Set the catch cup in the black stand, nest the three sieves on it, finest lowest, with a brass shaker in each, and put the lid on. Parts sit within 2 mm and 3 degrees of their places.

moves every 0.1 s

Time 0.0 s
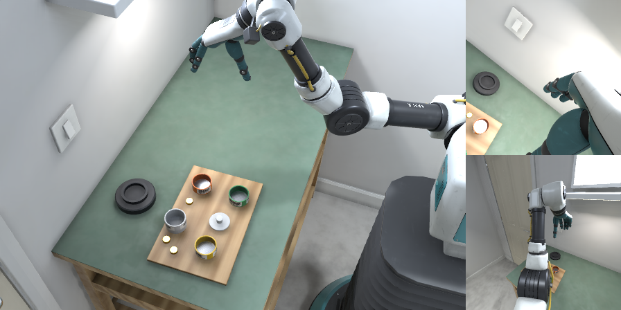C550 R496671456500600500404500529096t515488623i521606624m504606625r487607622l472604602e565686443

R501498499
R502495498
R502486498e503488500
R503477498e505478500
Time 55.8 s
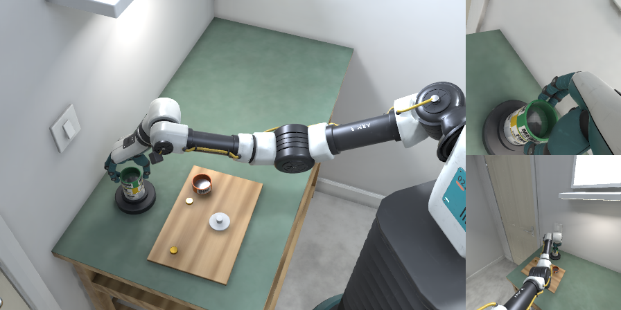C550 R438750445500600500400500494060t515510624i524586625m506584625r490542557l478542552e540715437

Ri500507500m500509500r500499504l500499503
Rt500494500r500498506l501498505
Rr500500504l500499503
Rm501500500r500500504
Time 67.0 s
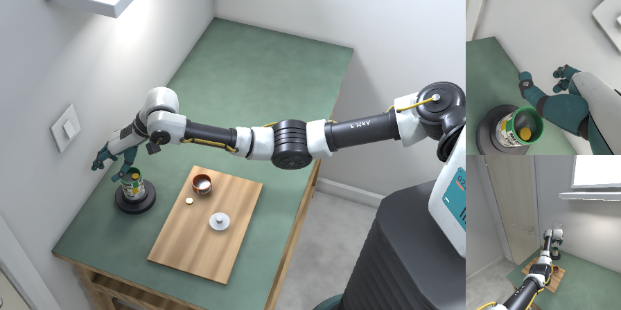C550 R437743446500600500400500494036t570583587i523635605m504632619r480608620l466579605e538712438

Rt488530479i505509492r499558478l487558488
Rt492512492i503502498m500506495r501516489l497519490
Rt498497505i502494506m500480511r501497502l501504496
Rt494488514i502485513m501424514r504448520l503479512
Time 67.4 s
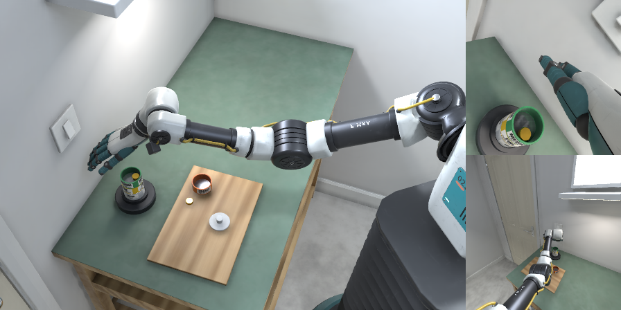C550 R437743446500600500400500494020t560600577i527635605m504634617r481635607l459615592e538712438

Rt484482518i503480515m501398476r508406495l513438505
Rt473483515i502479513m501422442r508411454l518423474
Rt476490507r505451441l513447452
Rt485495501l508483459
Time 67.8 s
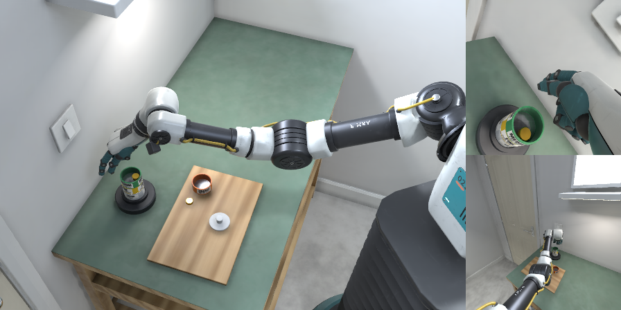C550 R437743446500600500400500494000t533587600i529612620m505540567r490536567l477536564e538712438

Rt494493496i499496502m500500493
Rt502492497m500500498r500501495l501501495
R506498500t501497499
R514498502t500498500
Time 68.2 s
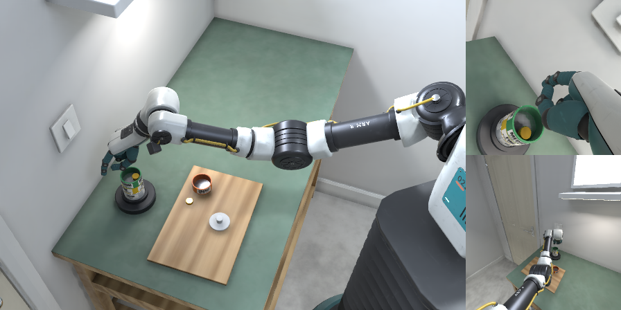C550 R438743446500600501400500494000t533579594i528610622m505540564r490537559l478538554e538712438

R525499505
R534499507
R538503508
R537508507
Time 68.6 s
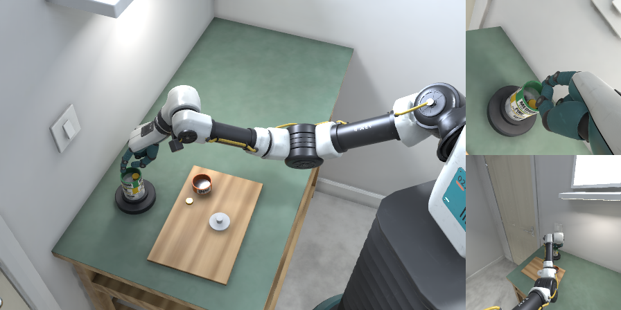C550 R451744449499600501400499494000t533578595i528610622m505540564r490537559l478538554e548724447

R527512505
R513513502
R504509500
R501504498
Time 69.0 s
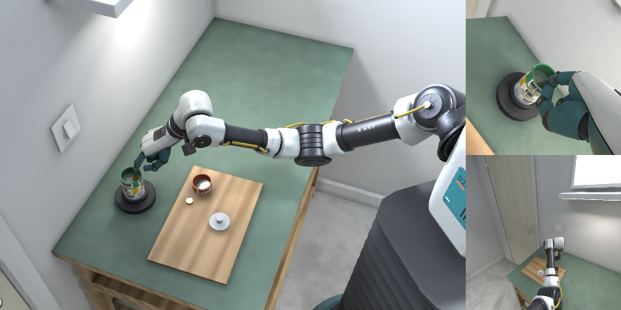C550 R456749450500600501400500494000t533578595i528610622m505540564r490537559l478538554e554729452

hold
hold
hold
R502498500
hold
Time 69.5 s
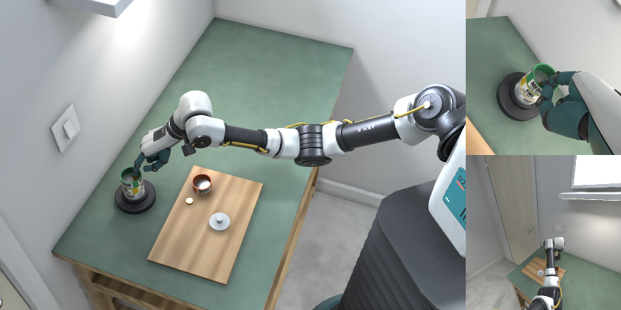C550 R456749450500600500400500494000t533578595i528610622m505540564r490537559l478538554e554729452

R501500499
R501501499
R501501499
hold
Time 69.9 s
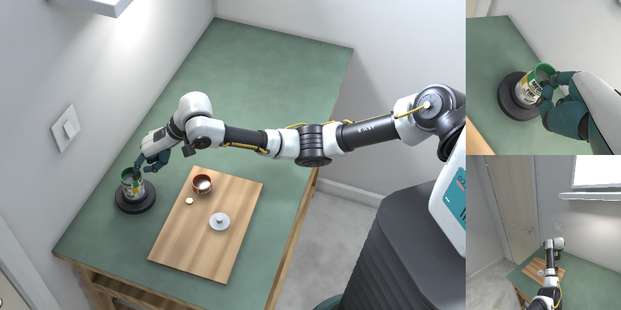C550 R456750450500600500400500494000t533578595i528610622m505540564r490537559l478538554e554729452

Ri501500500
R501500499
R500499499
R499499498
R498498497
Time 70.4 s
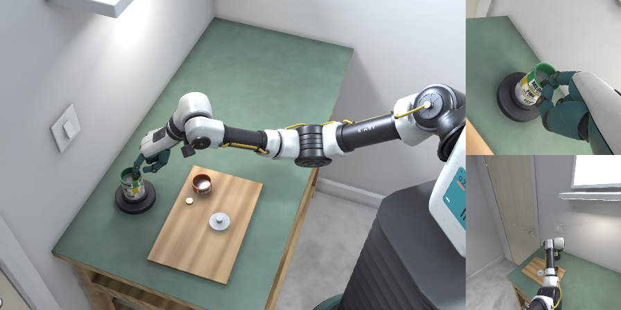C550 R455750450500600500400500494000t533578595i529610622m505540564r490537559l478538554e554729452

R498498497
R498498498i500500499
R498498498
R498498497
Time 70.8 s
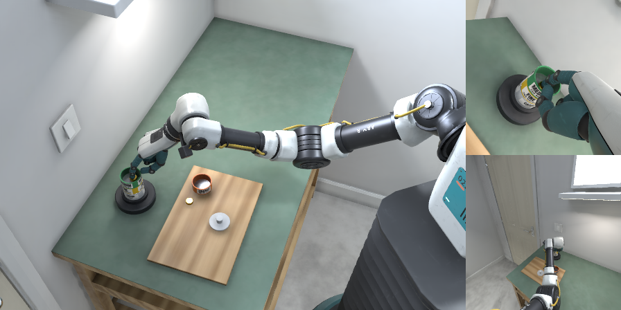C550 R454750449500600500400500494000t533578595i529609621m505540564r490537559l478538554e553729450

R498498497
Ri500501500
hold
hold
Ri499499501
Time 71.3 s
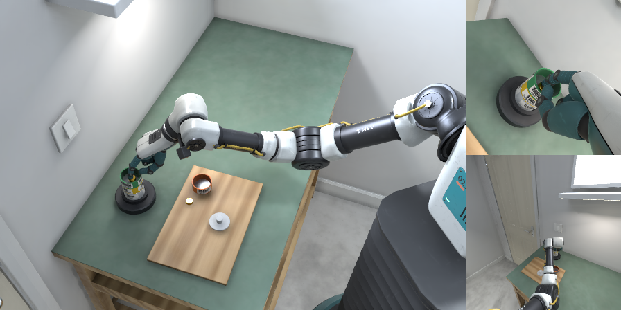C550 R453750448500600500400500494000t533578595i529610621m505540564r490537559l478538554e552728449

hold
hold
R501494499
R501489499
R502483499
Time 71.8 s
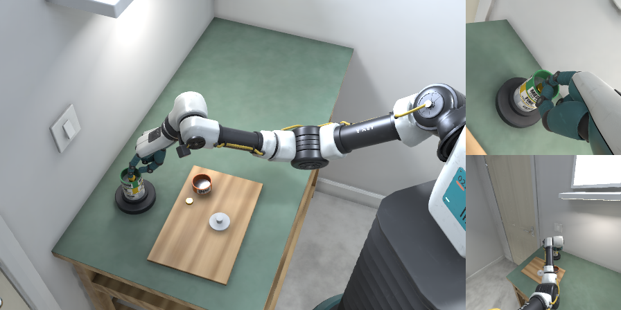C550 R453748448500600500400500494000t533578595i528610622m505540564r490537559l478538554e552728449

R503481498
R503485498i501500500
hold
R501497499
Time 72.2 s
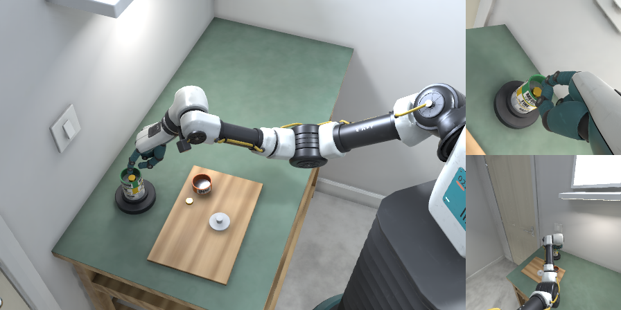C550 R453744448500600501400500494000t533578595i529610622m505540564r490537559l478538554e551727449

hold
hold
R500503502
R500508503
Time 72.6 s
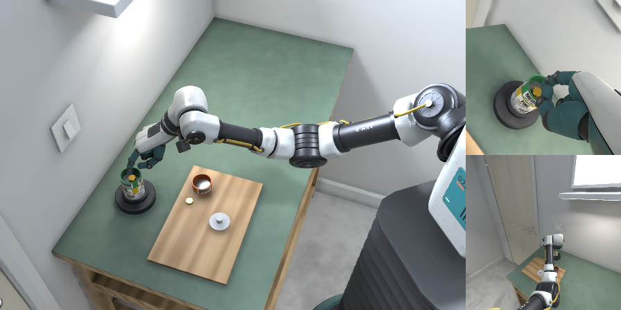C550 R453745449500600500400500494000t533578595i529610622m505540564r490537559l478538554e551726449

R500512503
R501511501
R501506499
hold
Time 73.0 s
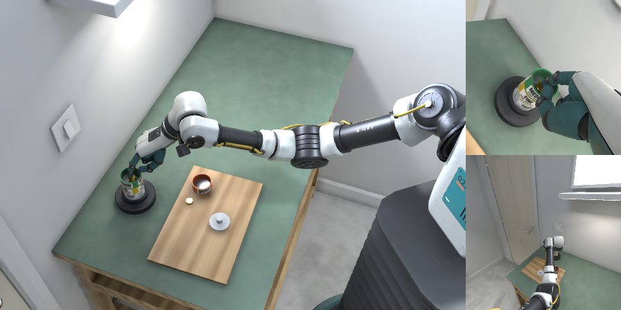C550 R453749449500600500400500494000t533578595i529610622m505540564r490537559l478538554e552728449

hold
hold
R502499500
R502502500
R502503500
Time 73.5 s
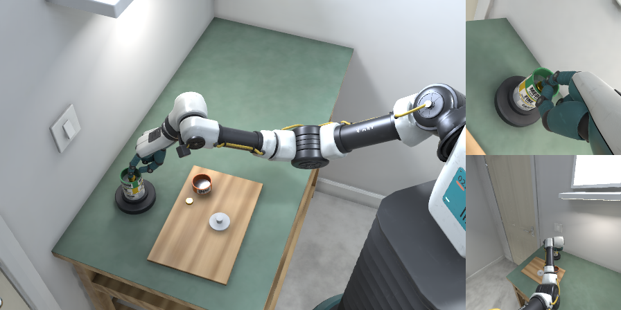C550 R453750449500600500400500494000t533578595i529610622m505540564r490537559l478538554e552728450

R501502499
hold
hold
R501499499i499500500
R500499499
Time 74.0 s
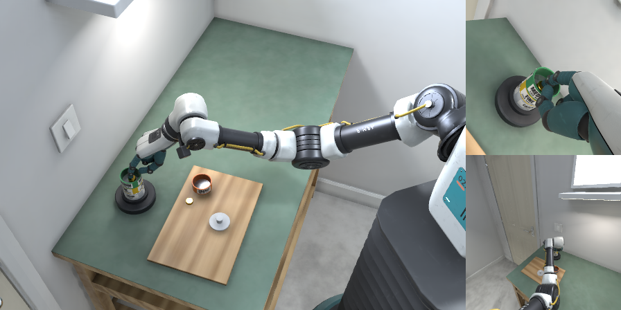C550 R453750449500600500400500494000t533578595i529610621m505540564r490537559l478538554e552728449

hold
hold
R501498499
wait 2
Ri501500500
hold
R501497499
R502492499
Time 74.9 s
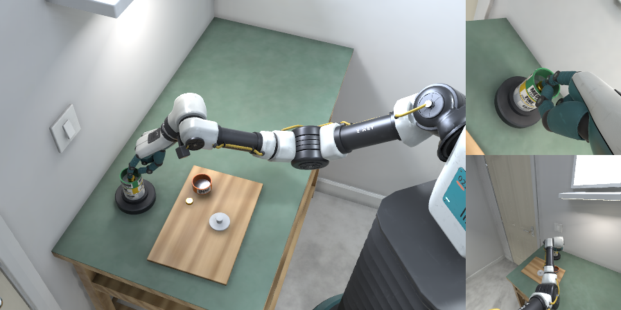C550 R452750449500600500400500494000t533578595i529610621m505540564r490537559l478538554e552728449

R502487498
R502483499
R502483500
R502488500
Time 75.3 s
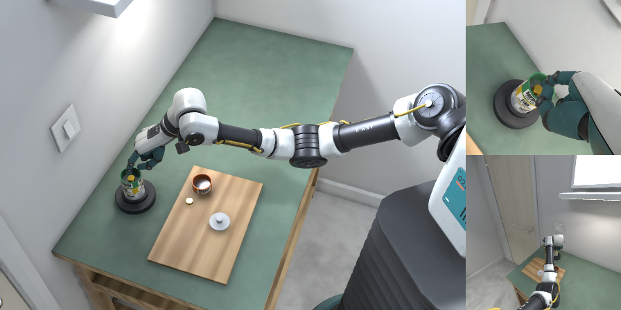C550 R452745449500600501400500494000t533578595i529610621m505540564r490537559l478538554e551726449

hold
hold
hold
Rt500498502i499500500
Rt499484516i498499501m500498512
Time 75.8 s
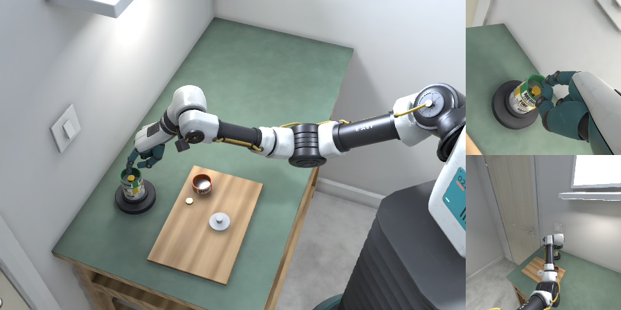C550 R452744449500600500400500494000t533577596i529610621m505540564r490537559l478538554e550726449

Rt494457529i496497502m500510540r500501501l500500501
Rt489432528i496496503m500541557r500502505l500501503
Rt486429514i497497502m501565546r500501504l501500503
Rt487449501m501556521r500501504l501501504
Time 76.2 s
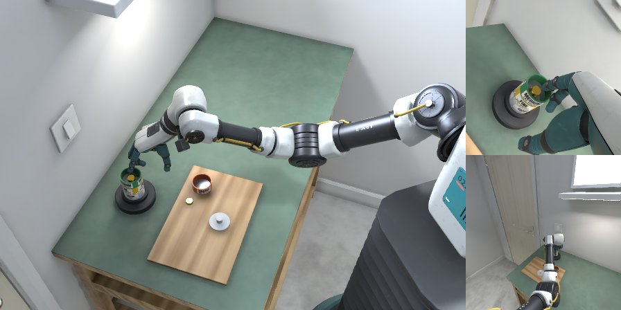C550 R452744449500600500400500494078t521504627i524607624m506588626r490539563l479538557e550726449

Rt492473495m500530502r500501503
Rm500510499l500501502
hold
R504496500t500514501i500488501m500488500
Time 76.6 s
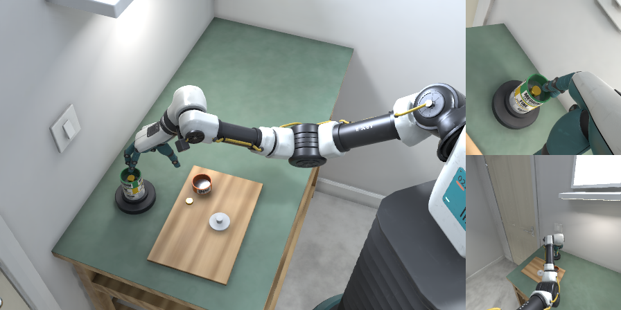C550 R453744449500600500400500494096t515488623i524606624m506606625r490540566l479539560e550726449

R509493500t500511502m500488500
R520496501t500509501i500488500m500489500
R533506501t500505500i500496500m500495500
R544516502t500505501m500498500
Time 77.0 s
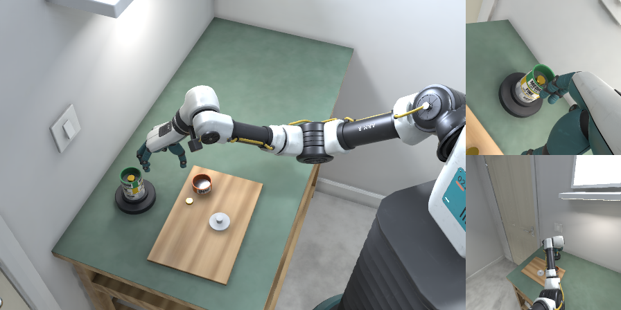C550 R462746449500600501400500494076t515501624i524592625m506592625r490540566l479539560e556730455

R550519504t500516500i499493500m500493499r500501498l500501498
R548519504t500505500i500497500m500497500r500501500l500500499
R543522503t500512499i499494500m500494499r500501498l500500498
R530522501t500492499i500503500m500503500r500500501l500500501
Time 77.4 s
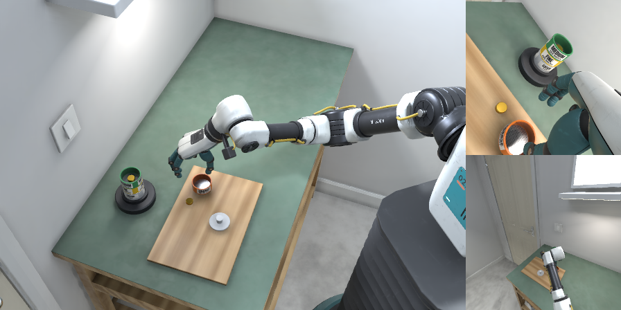C550 R480755451499600501400499494059t515513625i523586626m506587625r490541564l478539558e575734472

R516520500
R505513499t500491500
R501506499
hold
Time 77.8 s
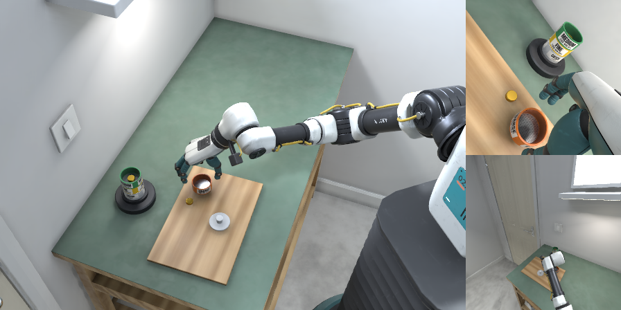C550 R482759451500600500400500494072t515503624i523590625m506591625r490541566l478539559e580735475

R501499499
hold
R501499499
R501502500
R502506500
R502510499
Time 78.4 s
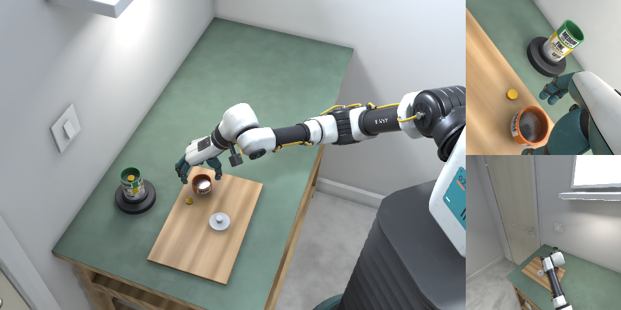C550 R482761452500600500400500494072t515503624i523590625m506591625r490541566l478539559e581735475

R501512498
R500511498
R500507499
R500503500
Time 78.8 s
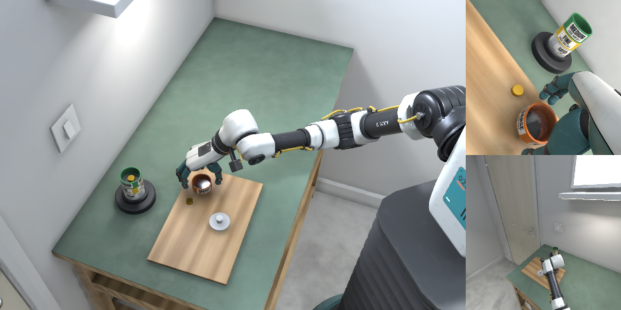C550 R482766451500600500400500494072t515503624i523590625m506591625r490541566l478539559e582737473

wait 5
R500498499
hold
hold
hold
Rt500512500i500488500m500488500
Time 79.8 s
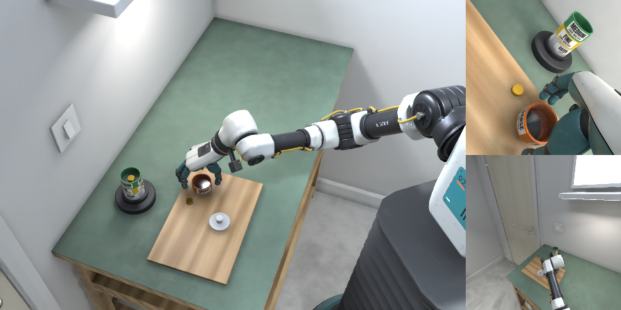C550 R482766452500600500400500494072t515503624i523590625m506591625r490541566l478539559e582737473

hold
Rt500511500i500489500m500488500
Rt500508500i500495500m500495500
Rt500499500i500499500m501500500
